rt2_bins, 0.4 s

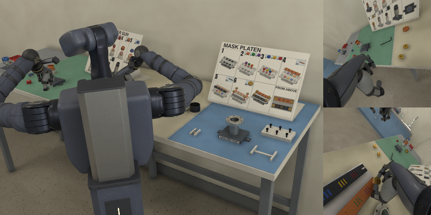R 609 -86 62, 0 0 -100, 43 90 0, 11, tips 18 28 107, 18 64 108, 6 44 66, -10 42 59, -21 41 53. L 600 271 121, 0 0 -100, -99 17 0, 26, tips 16 -18 107, 16 -76 108, 6 -43 74, -10 -40 66, -21 -39 59. Base. Camera -1040 -32 785, 88 -13 -45, -17 -98 -5

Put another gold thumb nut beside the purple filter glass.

0 128 128 126 128 128 102 237 128 128 128 128 128 128 128 128 128 128 128 128 128 128 128 128 128 128 128 128 128 184 128 128 128 128 128 128 128 128 128 128 128 128 128 128 128 128 128 128
